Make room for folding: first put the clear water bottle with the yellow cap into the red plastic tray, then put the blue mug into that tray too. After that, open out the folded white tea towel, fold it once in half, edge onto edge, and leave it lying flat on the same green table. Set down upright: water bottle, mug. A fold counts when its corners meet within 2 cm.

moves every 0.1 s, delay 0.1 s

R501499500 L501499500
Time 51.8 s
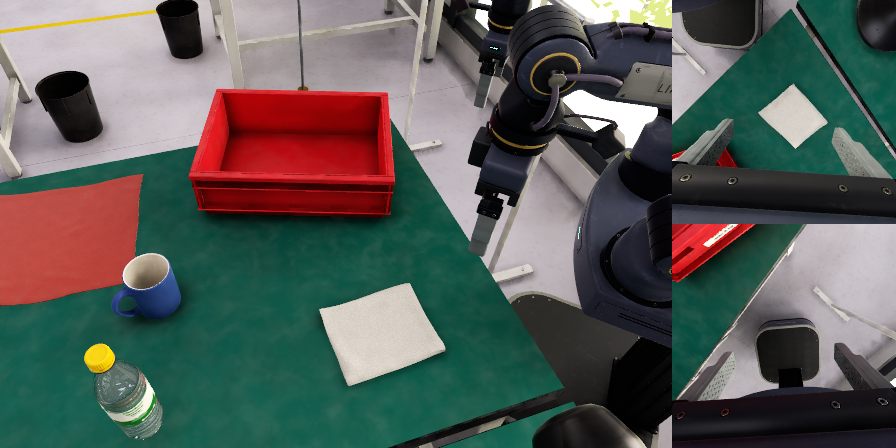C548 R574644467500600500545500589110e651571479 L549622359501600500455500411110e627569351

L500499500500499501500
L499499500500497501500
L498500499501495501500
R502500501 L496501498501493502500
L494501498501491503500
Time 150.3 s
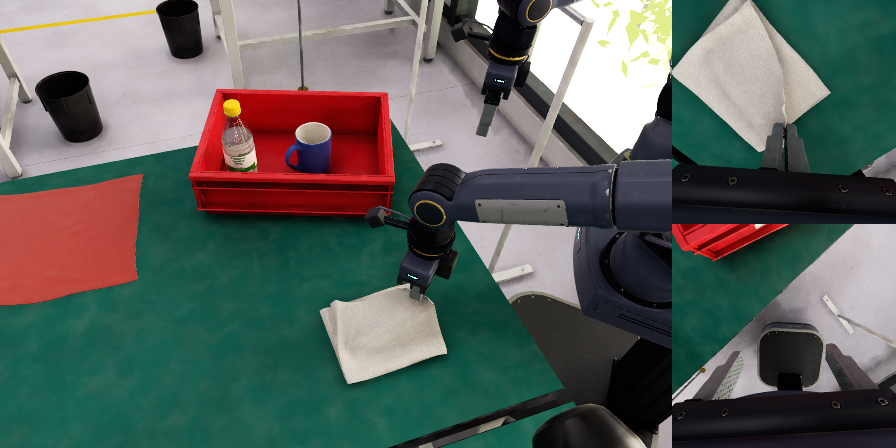C548 R569648445496600502529500596091e644574470 L535679368499600500547501588002e598586336

R493506475500494503500 L504492489500499500500
R492506477500494503496 L504492489500499500500
R490507477500493503500 L505493488500498500500
R489508477501493503497 L506494488500498500500
R489508477501493503500 L506495487500498500500
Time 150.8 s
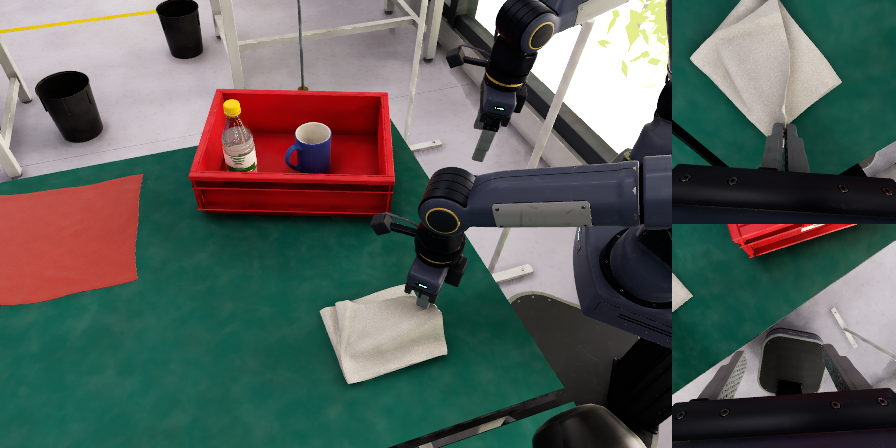C548 R564652432491600502517500598081e639577463 L537675361499600500544501590002e603584336

R488508477500493503496 L506495487
R488508478500492504500 L506496488500498500500
R489509478500492505496 L506497488500497500500
R490509478500492505500 L506497488
R490510477500492504496 L507496488499498500500
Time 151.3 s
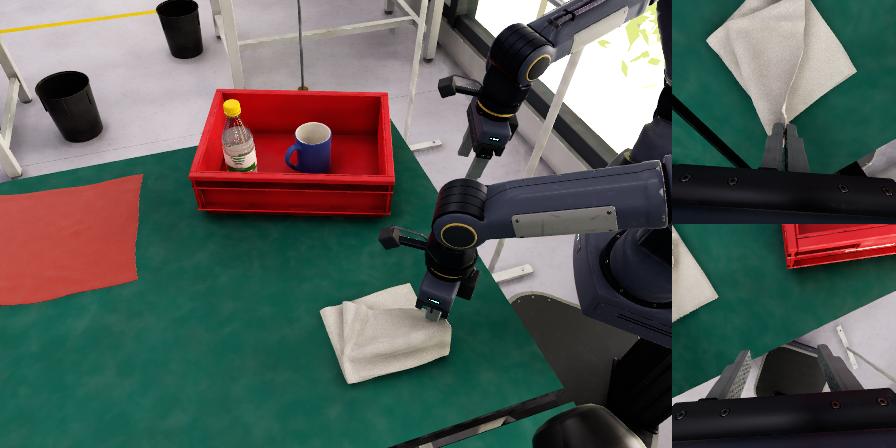C548 R557657419483599500502500600073e633581456 L539674354499600500541500591002e608581337

R490510478500492504500 L507496488499497500500
R490511478499492505497 L507497487500497500500
R490510478499493505500 L506498488
R490511478499493504496 L506499488500498500500
R489511478499493504500 L506500487500497500500
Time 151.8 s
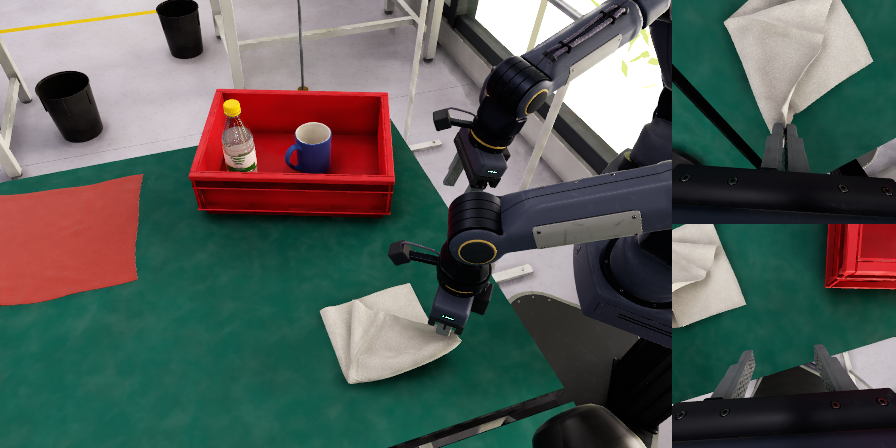C548 R550663406476597497488500599062e628587450 L542673347499600500537501593002e612579338

R490511479499493505497 L506501487
R491512480499494504500 L505502488500498500500
R490514480500495504496 L505503488
R489515482499496504500 L504504489500498500500
R490517482499496503496 L505504488500498500500
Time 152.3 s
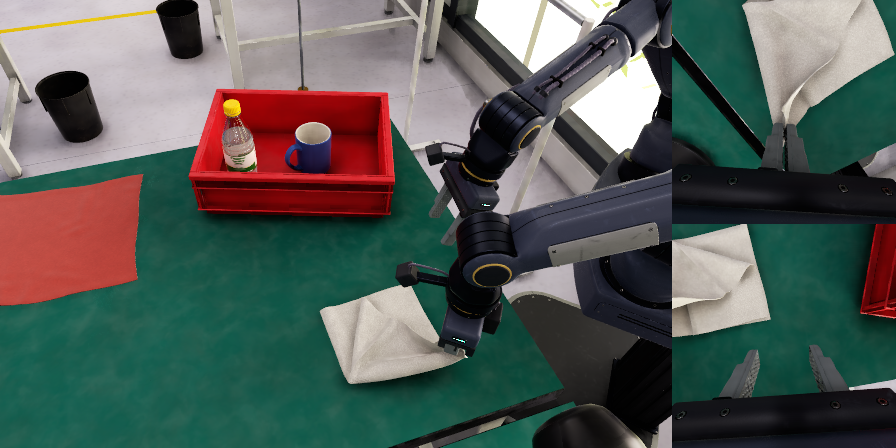C548 R544671395470595493477500597055e623594443 L544675340500600500533500594002e613579338

R490517483499496503500 L505505489500498500500
R490516482499496503496 L505505489499498500500
R491514485499496503500 L505505490499498500500
R492514488499497503497 L505505492
R494512490499498502500 L504504494500499501500
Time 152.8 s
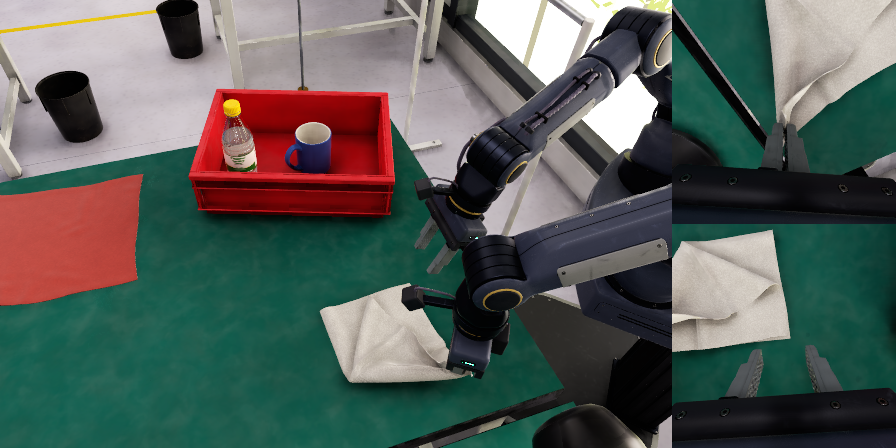C548 R538680386466593489471500596044e619603437 L546678335500600499530501595002e614579337

R496510492500499502496 L503503494
R498507494500499501500 L503502495500499500500
R499505496499499501500 L502501497
R500502498
hold
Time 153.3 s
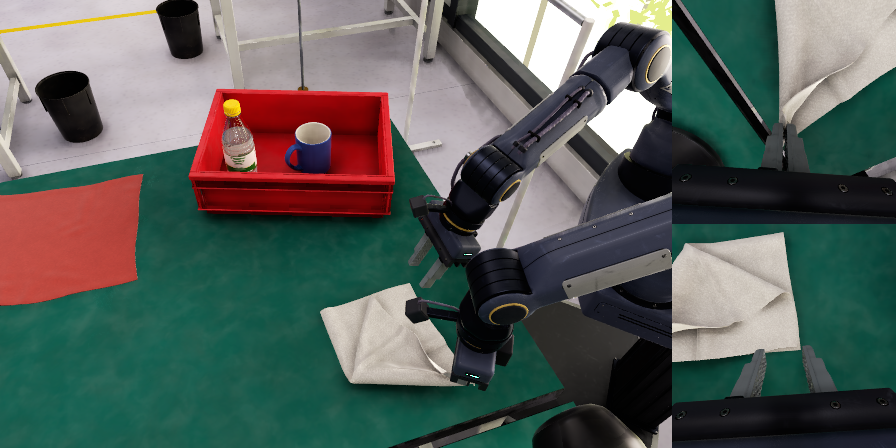C548 R536684383465593488469501595040e617606435 L547680332500600499529501596002e614579336

hold
hold
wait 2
R502498501
hold
R502499501
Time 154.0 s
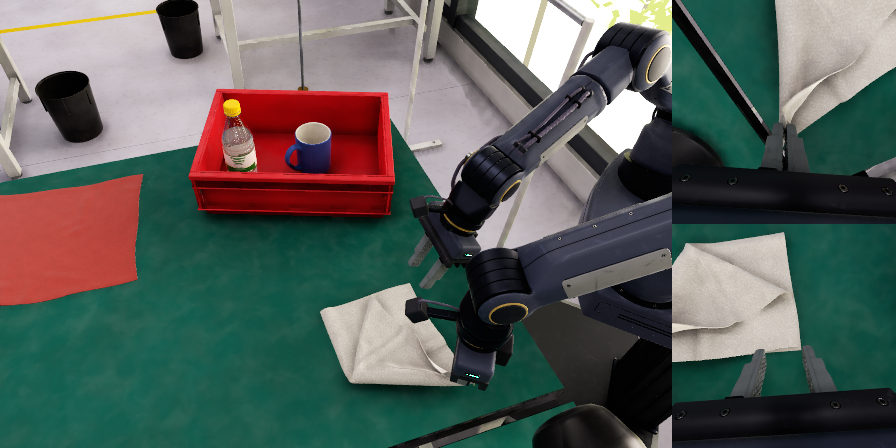C548 R537684383465593488469501595040e617606435 L547680332500600499529501596002e614579336

hold
hold
R500499499
R498500498501500500500
R497503495
R496504494500500499500
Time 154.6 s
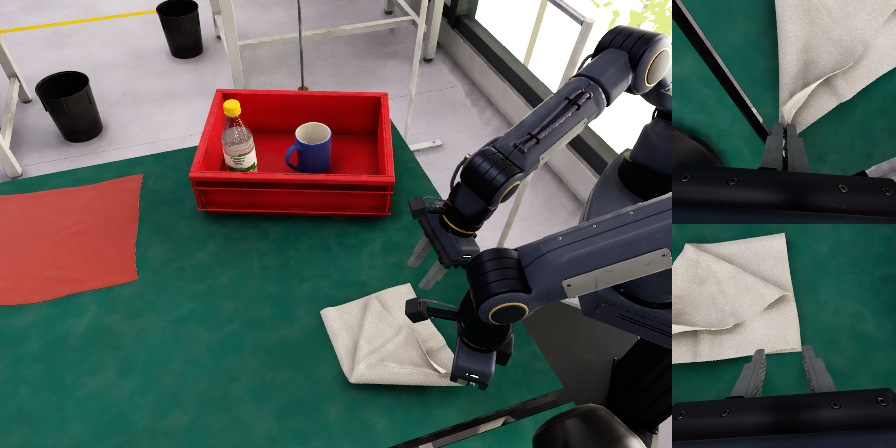C548 R536685381465593489469500595040e617608434 L547680332499600499529501596002e614579336

R496504494
R495505494
R496506494
R496506495500500500500
R497508496
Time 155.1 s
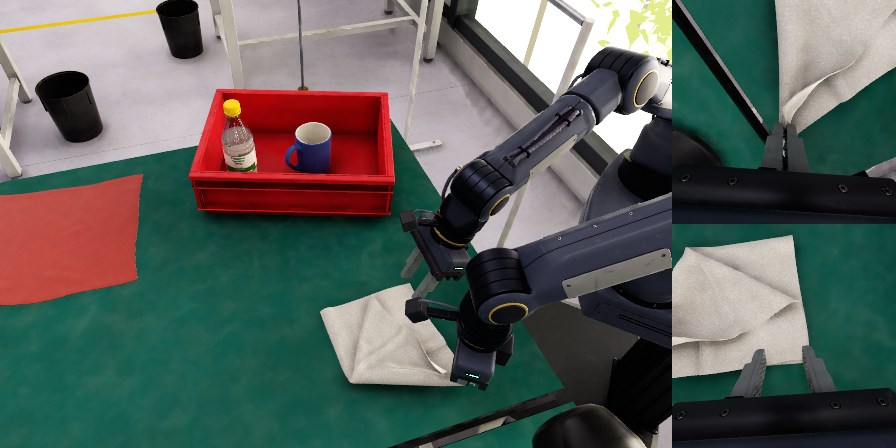C548 R532688378466593489469500595040e614616430 L547680332499600499529501596002e614579336

R498509497
R499509499
R501510500
R501507500
R501505501
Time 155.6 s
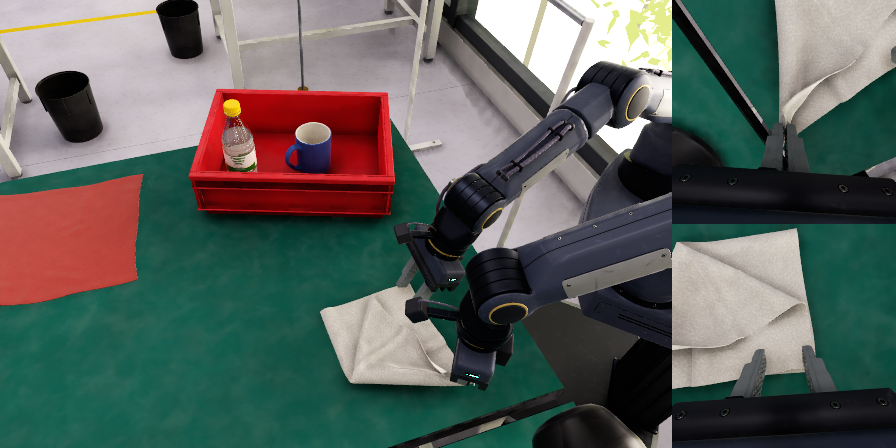C548 R532694377466593489469500595040e613620429 L547680332499600499529501596002e614579336

hold
hold
R502499500
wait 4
R502500500
R502500499
R502501500
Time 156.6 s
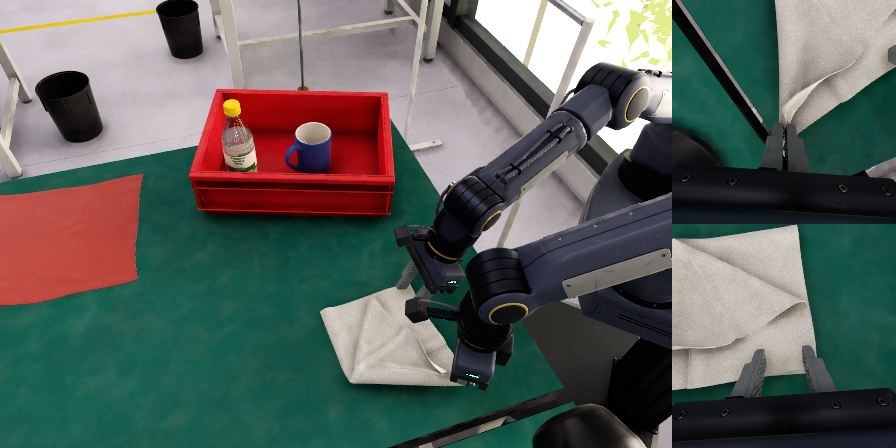C548 R532695377466593489469500595040e613621429 L547680332499600499529501596002e614579336

hold
R501500501
R501500500
R502500500
hold
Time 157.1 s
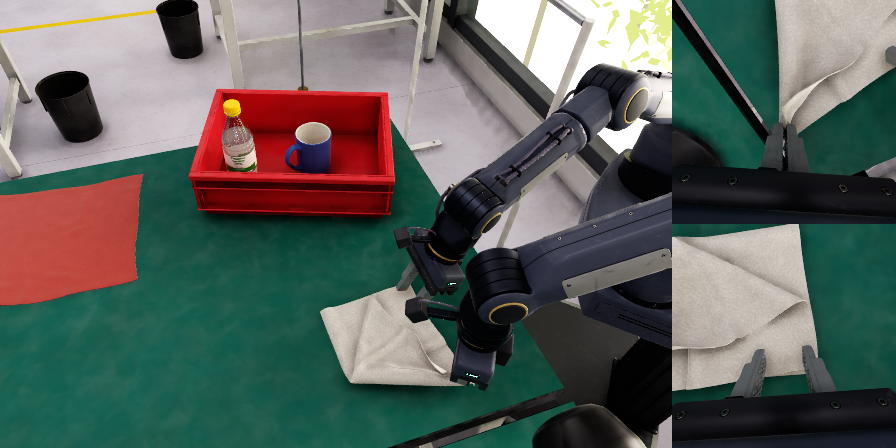C548 R532695377466593489469500595040e613621429 L547680332500600499529501596002e614579336

R501499501
R501500501
hold
hold
R501500501
hold
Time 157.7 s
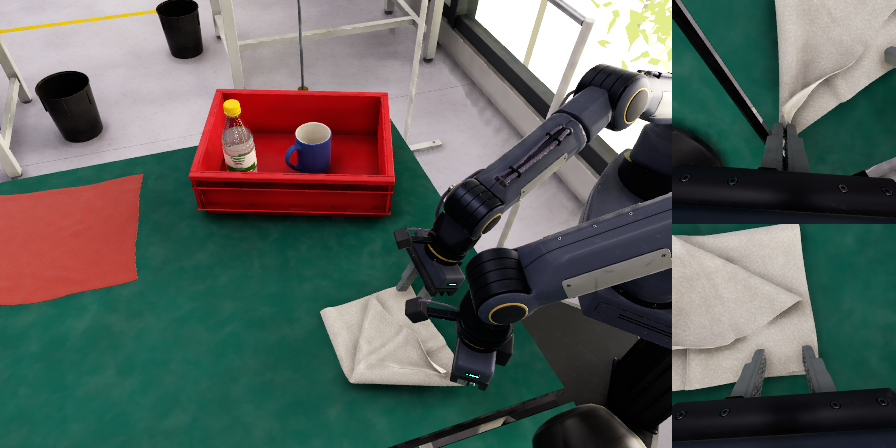C548 R532696377466593489469500595040e613621429 L547680332499600499529501596002e614579336

hold
R502499500
R502500500
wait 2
R502500501
hold
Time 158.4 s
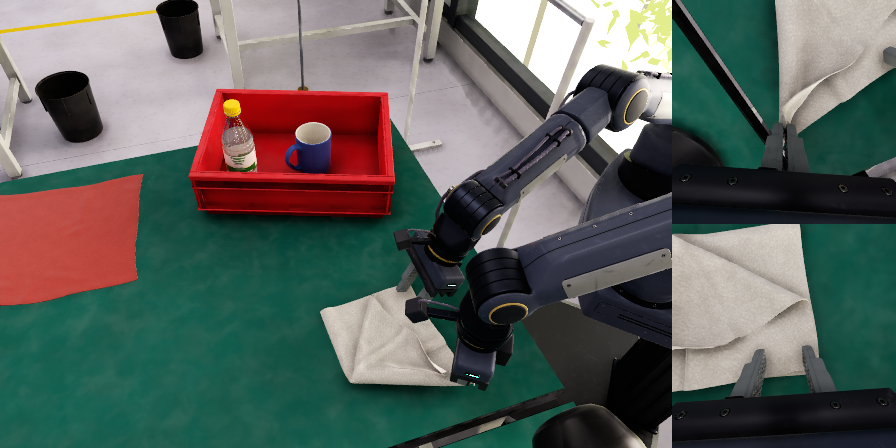C548 R532696377466593489469500595040e613621429 L547680332500600499529501596002e614579336

R501499501
hold
hold
R501500500
hold
R502500501
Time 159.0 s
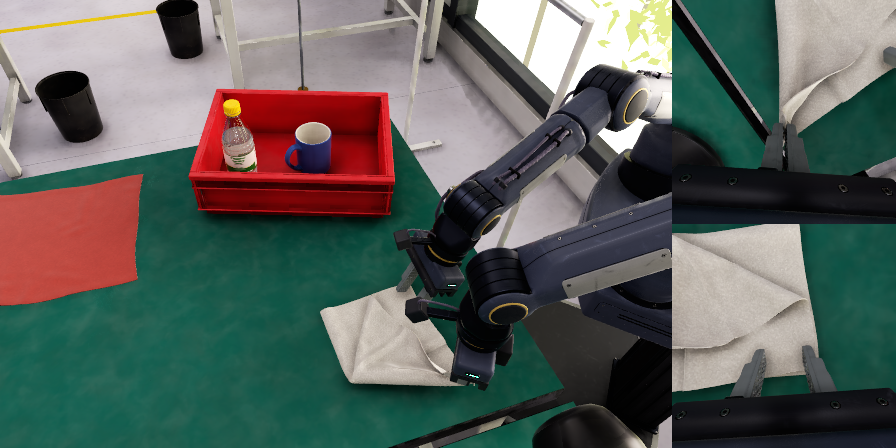C548 R532697377466593489469500595040e613621429 L547680332499600499529501596002e614579336

R502500501
hold
R501501500
R502499500
hold
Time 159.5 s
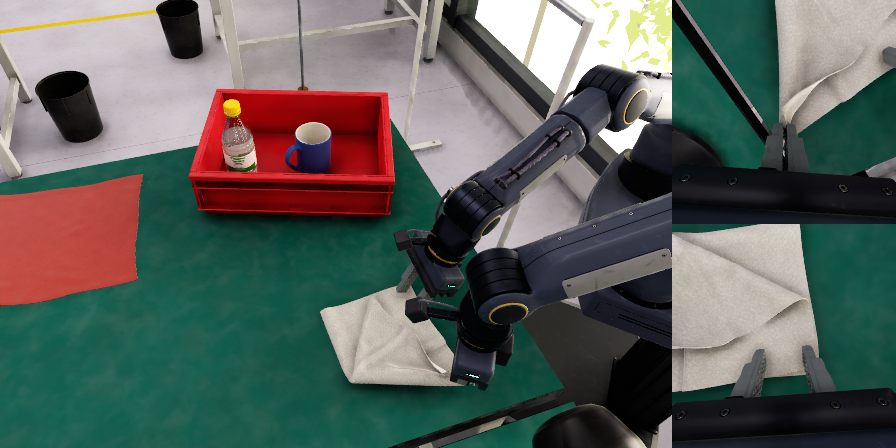C548 R532697377466593489469500595040e613621429 L547680332499600499529501596002e614579336

hold
R501499501
hold
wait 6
R501499500500500500496
R501500500
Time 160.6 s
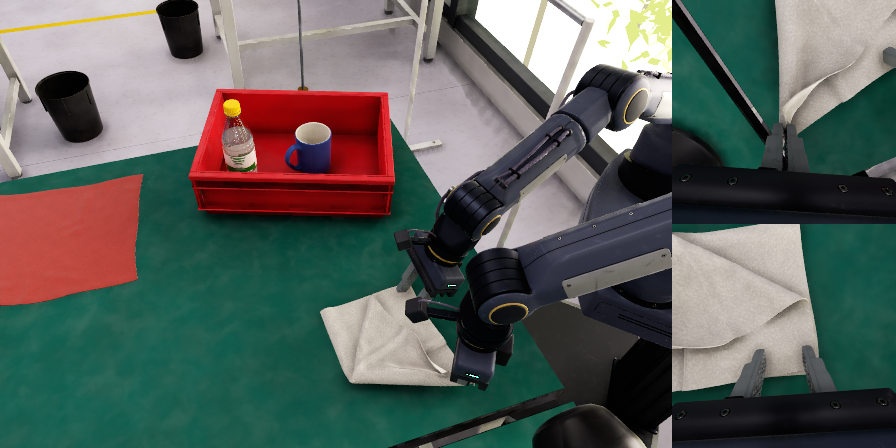C548 R532697377466593489469500595040e613621429 L547680332499600499529501596002e614579336

hold
hold
R501500500500500500497
R501500500500500500490
hold
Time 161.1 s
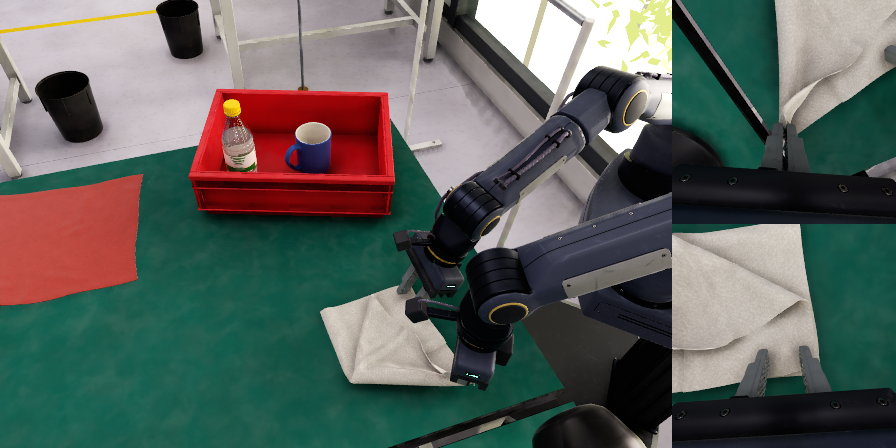C548 R532697377466593489469500595026e613622428 L547680332499600499529501596002e614579336

R502499501500500500510
hold
hold
hold
hold
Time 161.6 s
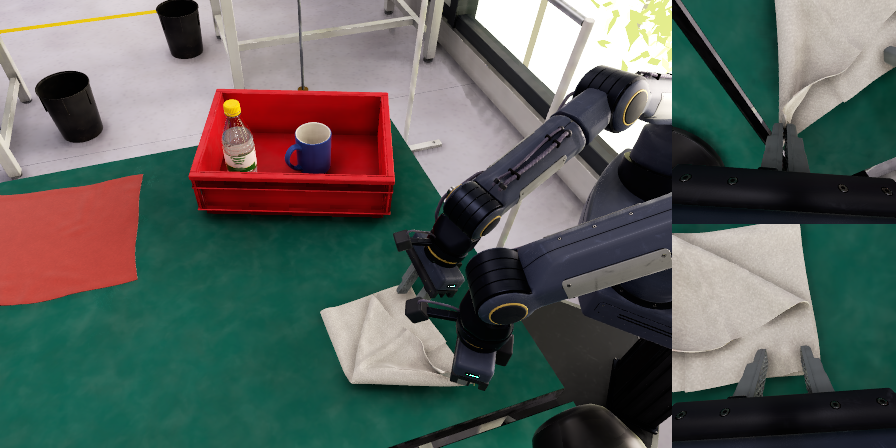C548 R532697377466594489469500595036e613622429 L547680332499600499529501596002e614579336

hold
hold
hold
hold
hold
hold
hold
hold
hold
hold
hold
hold
hold
hold
hold
hold
hold
hold
hold
hold
hold
hold
hold
hold
hold
hold
hold
hold
hold
hold
hold
hold
hold
hold
hold
hold
hold
hold
R501500501500500500496
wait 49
R502499500500500500496
hold
hold
hold
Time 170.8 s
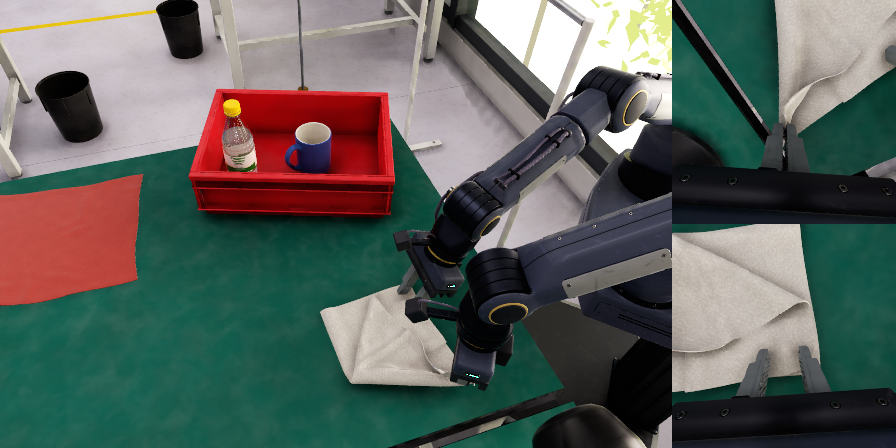C548 R532697377467594489469500595028e613622428 L547680332500600499529501596002e614579336

hold
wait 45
R501500501500500501496
hold
R501499500500500500500
hold
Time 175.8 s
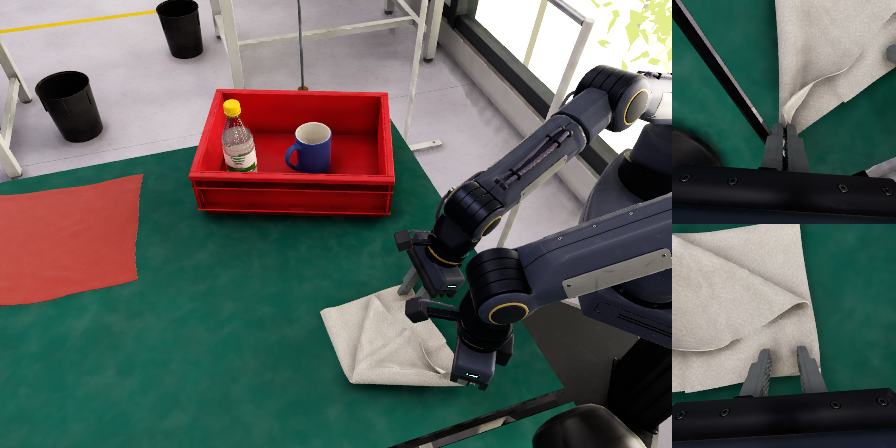C548 R532697377466593489469500595027e613622428 L547680332499600499529501596002e614579336

hold
hold
R501500501500500500496
hold
R502499501500500500497
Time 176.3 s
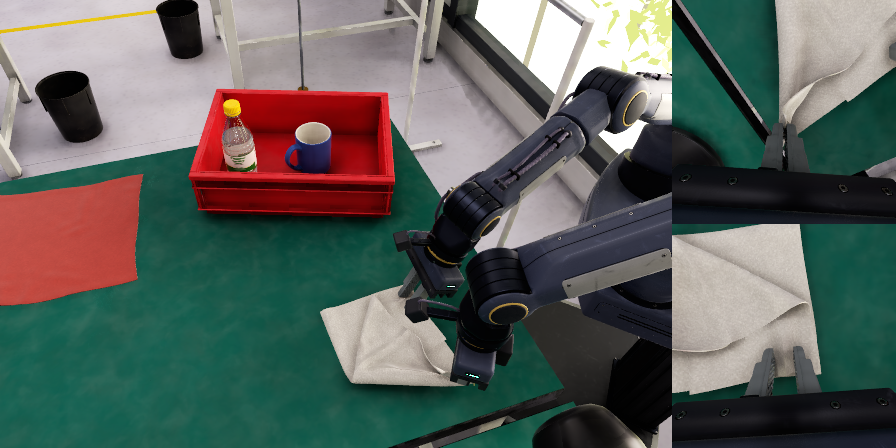C548 R532697377466594489469500595020e613622428 L547680332499600499529501596002e614579336

hold
hold
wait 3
R501500500500500500496
hold
hold
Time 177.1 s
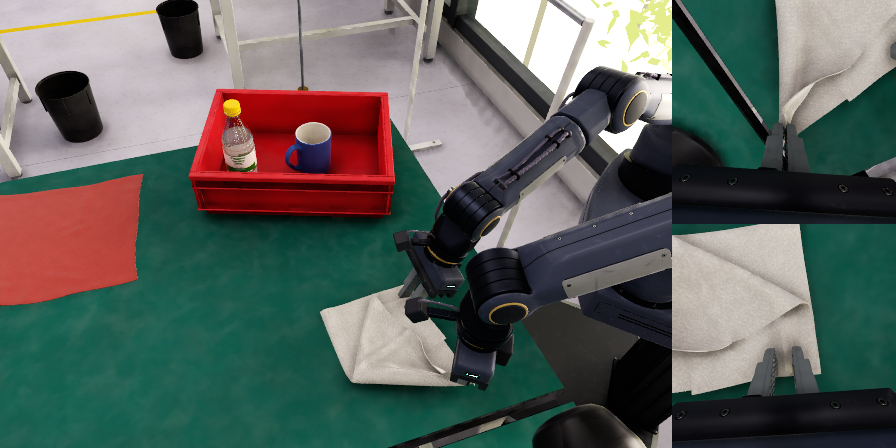C548 R532697377466594489469500595017e613622428 L547680332499600499529501596002e614579336

hold
R501499501500500500497
hold
hold
hold
R502500500500500501497
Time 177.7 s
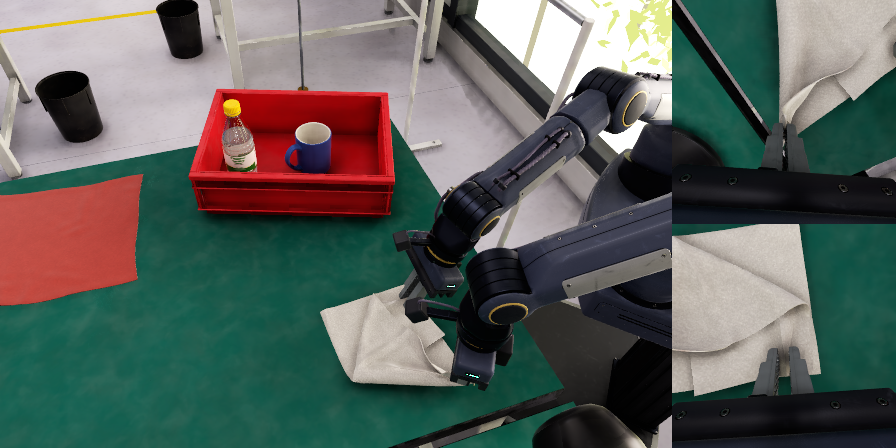C548 R532697377467594489469500595011e613622428 L547680332500600499529501596002e614579336

hold
R502499500500500500504
hold
R501500501
R501500501500500500497
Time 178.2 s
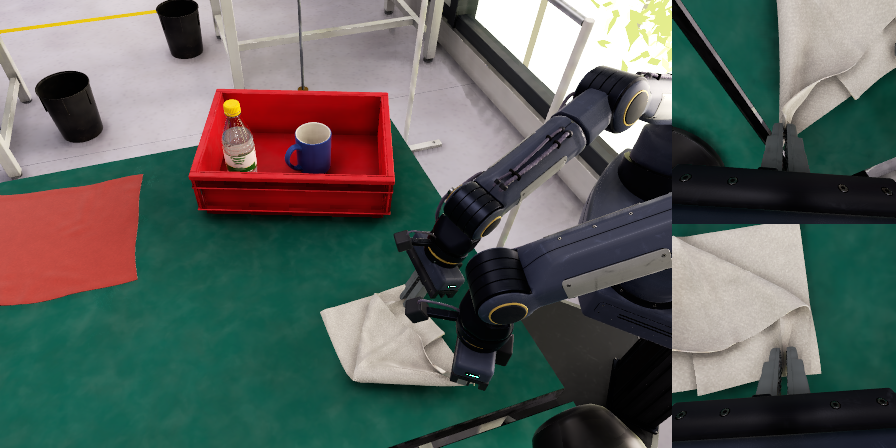C548 R532697377466593489469500595006e613622428 L547680332500600499529501596002e614579336

hold
R502499500500500500497
hold
R501499501500500500497
hold
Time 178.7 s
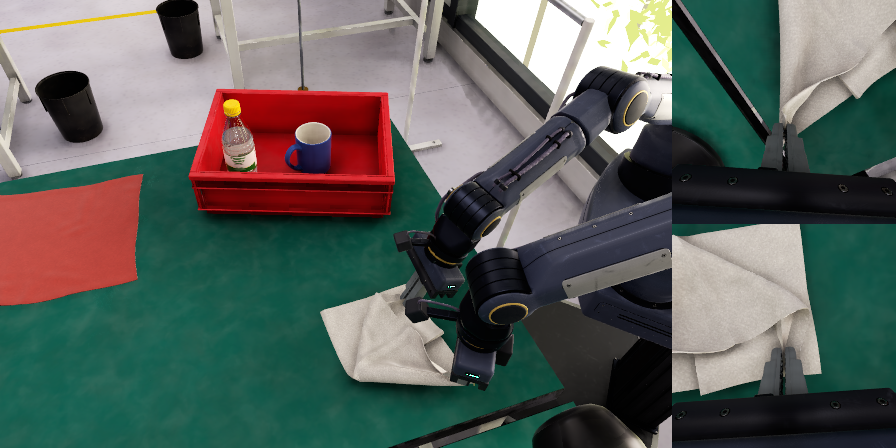C548 R532697377466594489469500595004e613622428 L547680332500600499529501596002e614579336

R501500501499500500497
hold
hold
hold
hold
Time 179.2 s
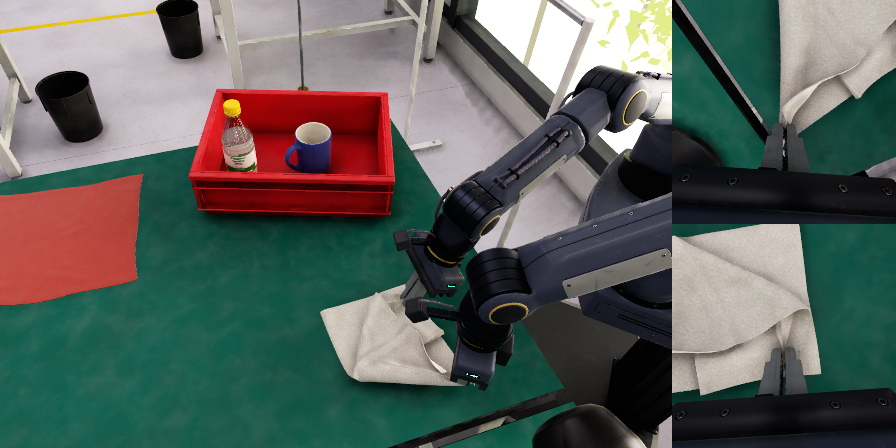C548 R532697377466593489469501595003e613622429 L547680332499600499529501596002e614579336

R502499500501500500504
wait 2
R501499501
hold
R501497501 L501498501
R502495501500499501500 L501496501500501501500
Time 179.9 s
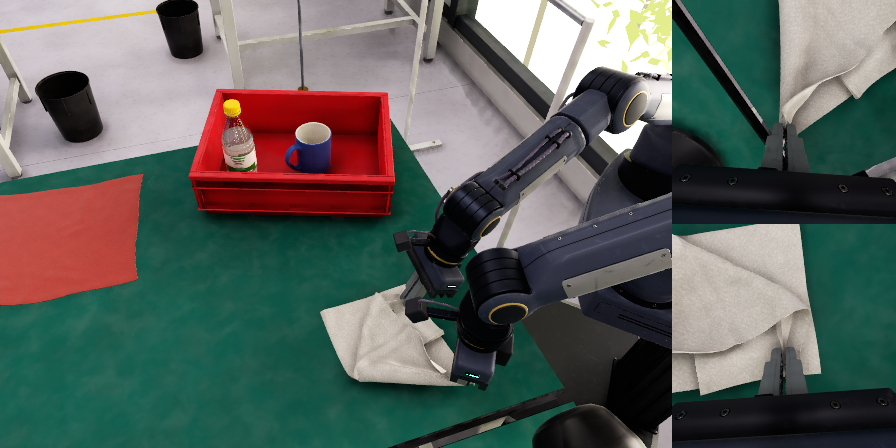C548 R532697377467594489469500595003e613622428 L547680332500600499529501596002e614579336

R502492502500498502500 L500493501500502501500
R503489502500497501500 L500492500500503501500
R502486502500497501500 L500491501500504501500
R502484503501496502500 L500489501499504501500
R502480504502495503500 L498486501499505501500
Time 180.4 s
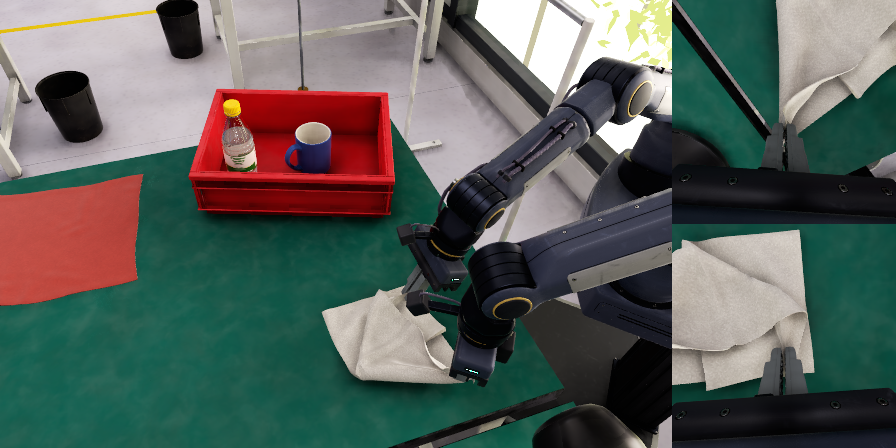C548 R532692378465593488465499594003e614616430 L546676333498600499534501594002e616577338

R502478505501494503500 L497484501499506502500
R501477505502493503500 L497484500499507502500
R501478505502492503500 L497484501499508502500
R502485503502494503500 L498489501
L500495500500502501500
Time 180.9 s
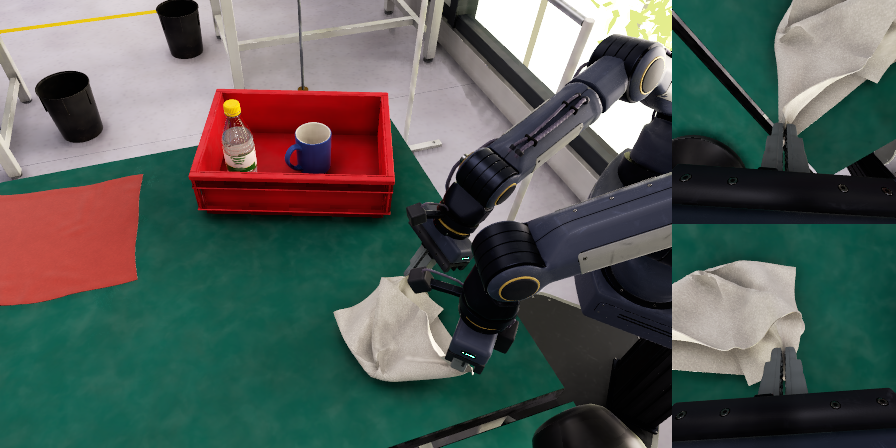C548 R532680380461591486453493588003e617608434 L544668333494600498545505589002e618575341

R501499501500500500500 L501499500
R501499501
hold
hold
hold
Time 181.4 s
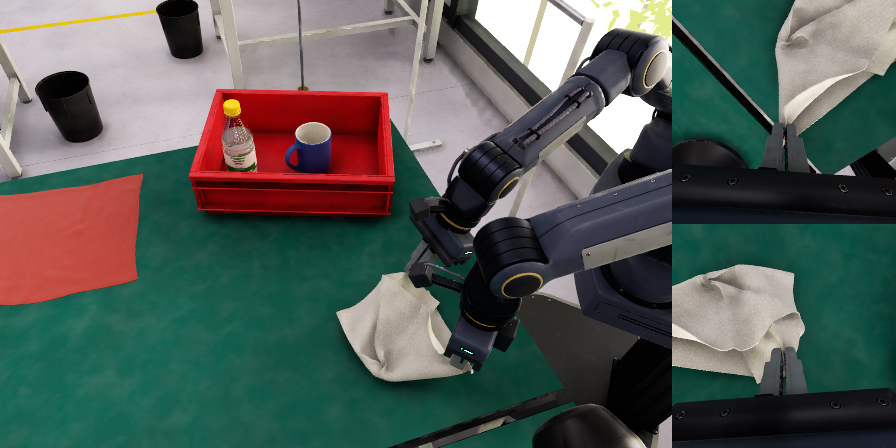C548 R532680380461591487453493588003e617608434 L544668333494600498546505589002e618575341

R501500502 L501500501
R500501503 L501501502
R498501506 L501502503
R498502508499499499500 L501502504
R498504511499499498500 L501503506
R498506512 L500505507
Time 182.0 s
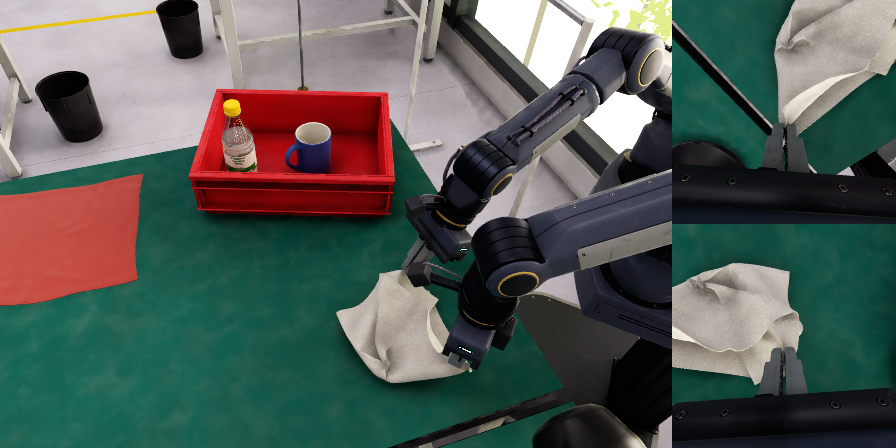C548 R531681384462592486452494588003e615609437 L544669335494600498546505589002e617576341

R498507511500500498500 L500506507
R498507511499499498500 L500506507
R498509511499499498500 L499506508
R498510509499499498500 L499506508
R499512507499499498500 L500506508
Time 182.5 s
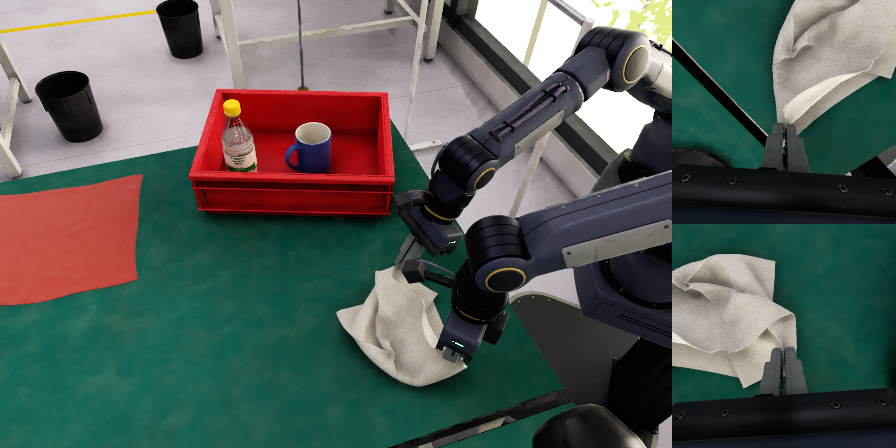C548 R529687389466593484451497587003e612611441 L543673339494600498546505589002e615577339

R500512505499499498500 L500505507
R501512505 L500505507
R501511504500500498500 L500505507
R502510503 L500504505
R502509502499499499500 L500503504
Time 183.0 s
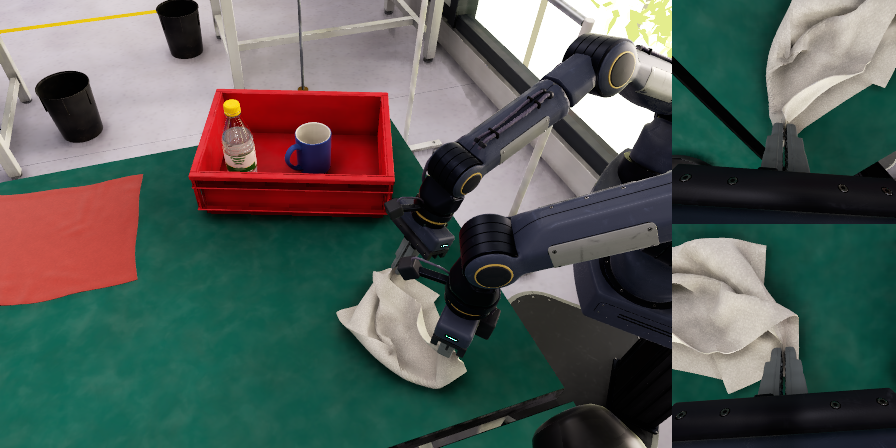C548 R529694391470594483450499587003e610615442 L542677342494600498546505589002e613579338

R501506501 L501502503
R501503501 L501501502
R501501500
hold
hold
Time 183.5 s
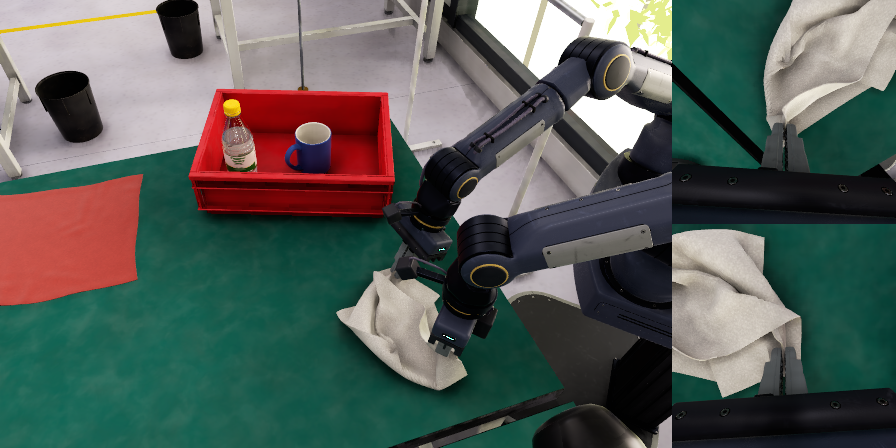C548 R529696391470594482449500586003e609616443 L542678343494600498546505589002e612579337

hold
R501499501500500499500
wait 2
R501499501
hold
R501500501
hold
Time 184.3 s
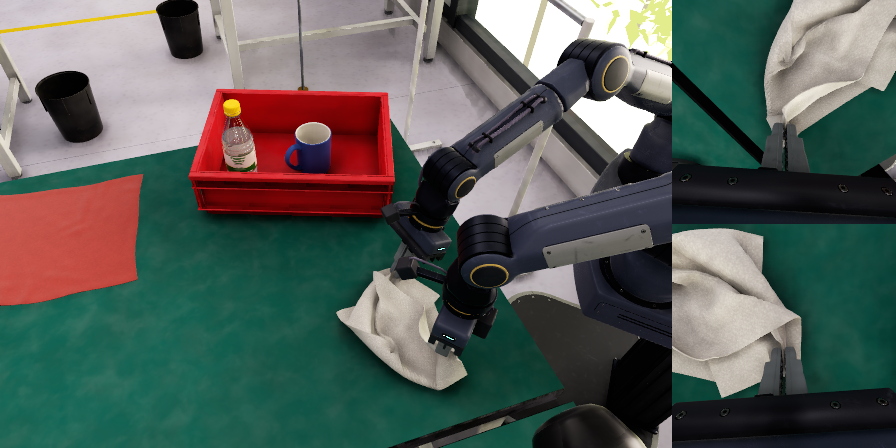C548 R528696392471594482450501586003e609617443 L542678343494600498546505589002e612579337

R501500500
R502500500
hold
hold
R501500501
hold
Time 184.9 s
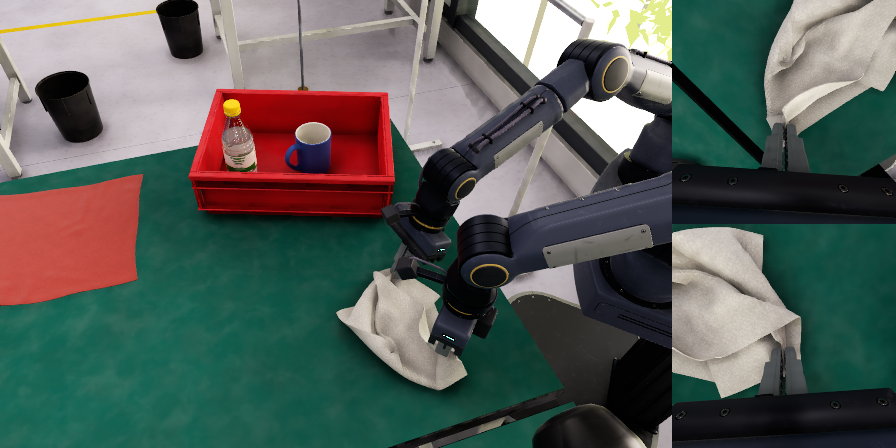C548 R528696392471594482450501586003e609617443 L542678343494600498546505589002e612579337

hold
R502500500
R502501500
R501501501
R501499501
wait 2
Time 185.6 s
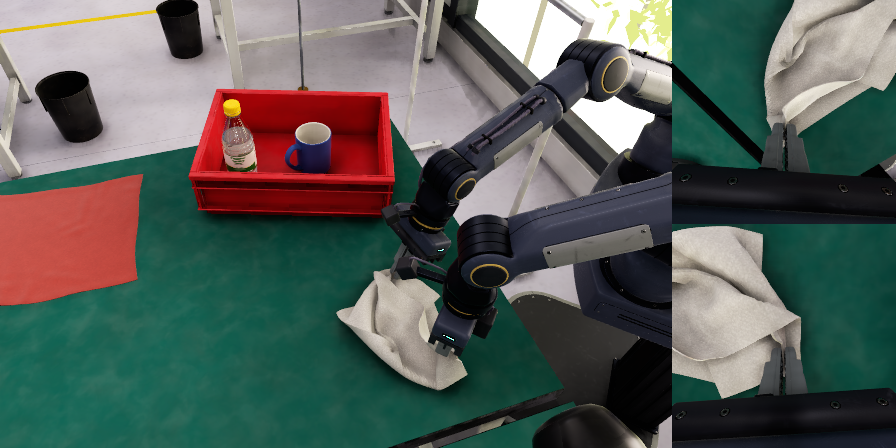C548 R528697392471594482450501586003e609617443 L542678343494600498546505589002e612579337

hold
hold
hold
R501499500500500500514
R501499500500500500506
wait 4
R502499501500500500504
hold
hold
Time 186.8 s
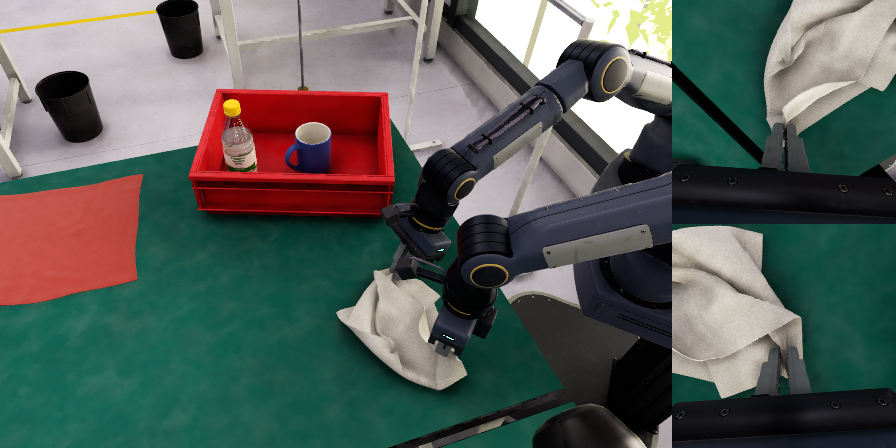C548 R529697392471594482450501586008e609617443 L542678343494600498546505589002e612579337

hold
hold
hold
R501499500500500500504
hold
hold
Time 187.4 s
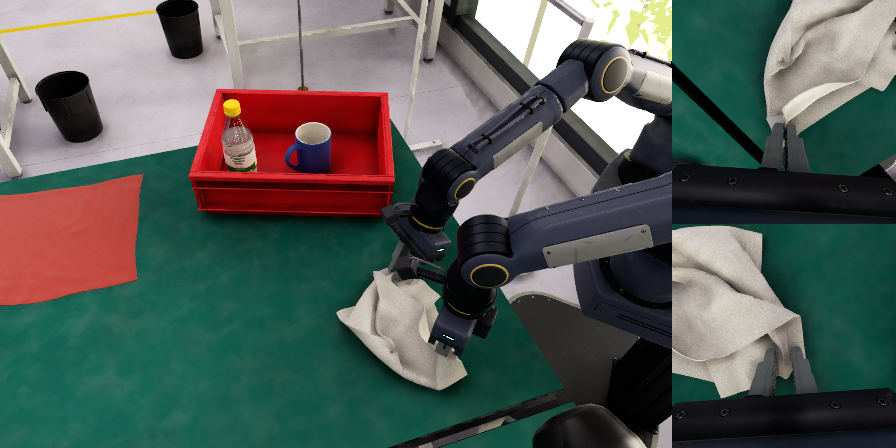C548 R528697392471594482450501586016e608617443 L542678343494600498546505589002e612579337

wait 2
R502498500
R502497500
hold
R501497501
R501497501
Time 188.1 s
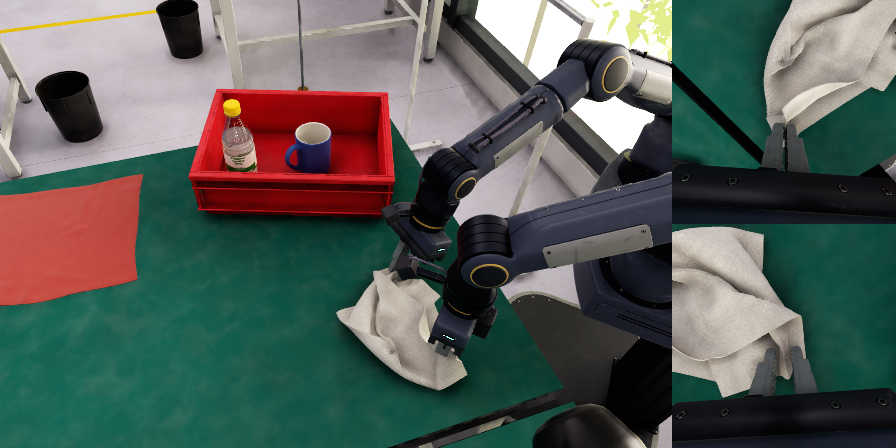C548 R529696392472594482450501586016e609617443 L542678343494600498546505589002e612579337

R501497501
hold
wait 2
R501499500500500500495
hold
hold
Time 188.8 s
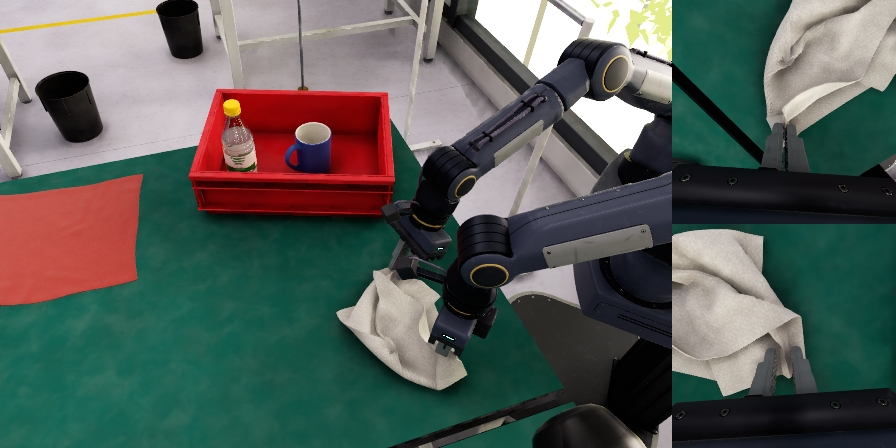C548 R528695392472594482450501586011e609617443 L542678343494600498546505589002e612579337

R502499501
hold
hold
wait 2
R501499500500500501503
hold
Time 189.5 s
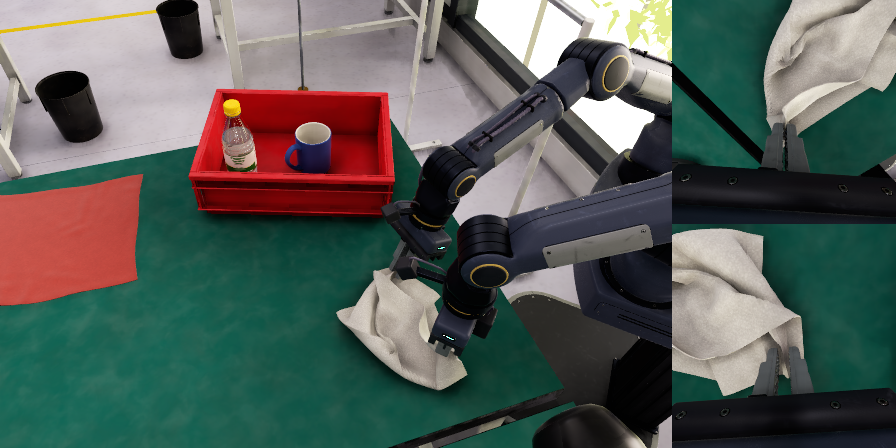C548 R529695392471594482450501586011e609616443 L542678343494600498546505589002e612579337

hold
hold
R502499501500500500503
R502499501500500500495
hold
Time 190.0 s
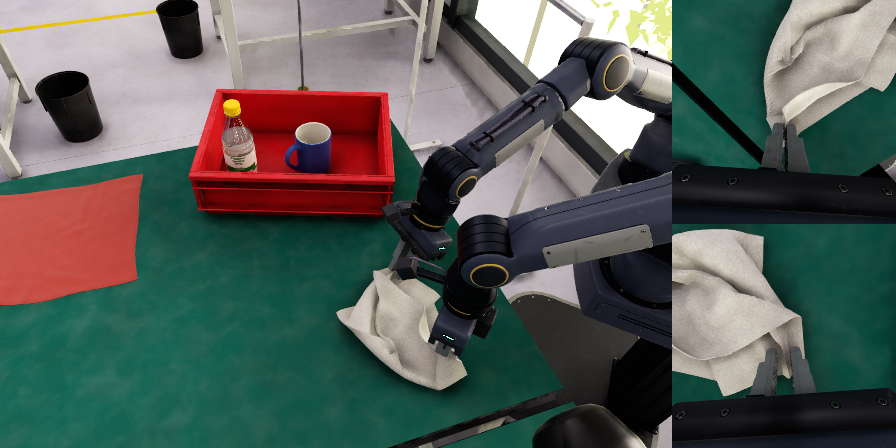C548 R529695392471594483450500586014e609616443 L542678343494600498546505589002e612579337

R501500500500500500495
hold
R501499500500500500497
hold
hold
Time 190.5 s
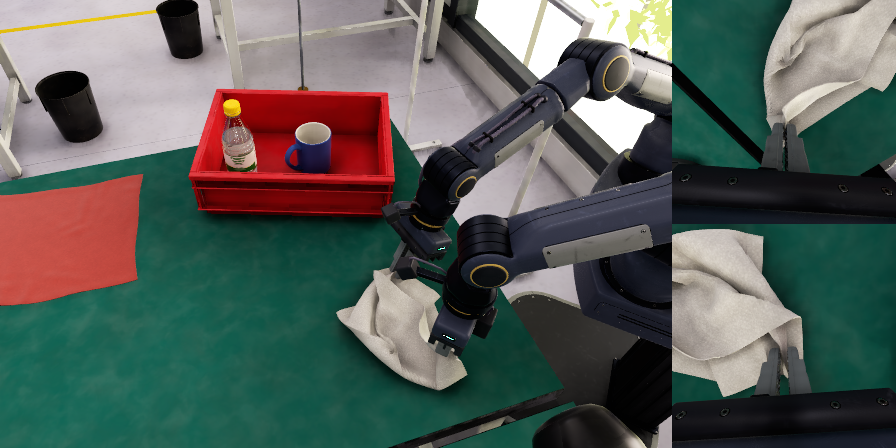C548 R529696392471594483450501586003e609616443 L542678343494600498546505589002e612579337

R502499501500500500497
hold
hold
R501499500500500500504
hold
hold
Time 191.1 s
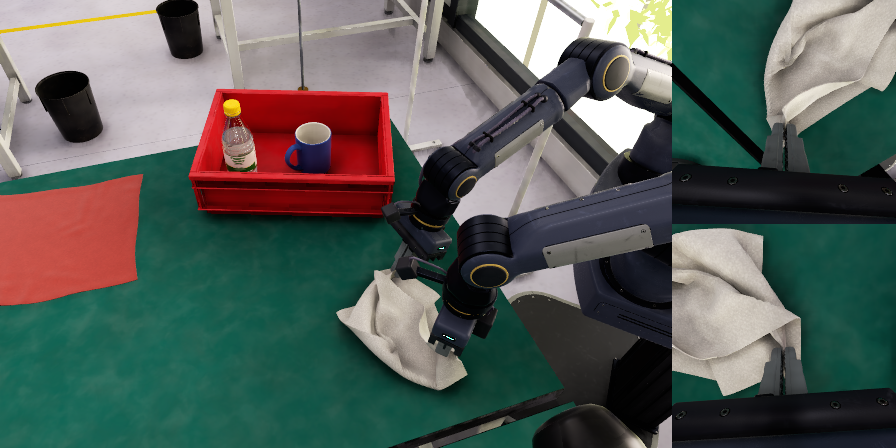C548 R529696392471594483450501586002e609616443 L542678343494600498546505589002e612579337

hold
hold
hold
R501497500
R501495500
R502493499
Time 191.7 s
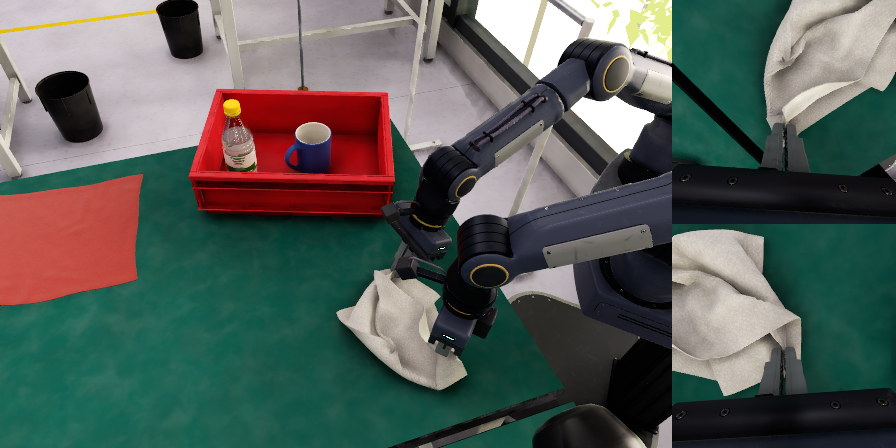C548 R529695392471594483450501586003e609616442 L542678343494600498546505589002e612579337

R502492498
R502490498
R502489499
R502490499
R502491498
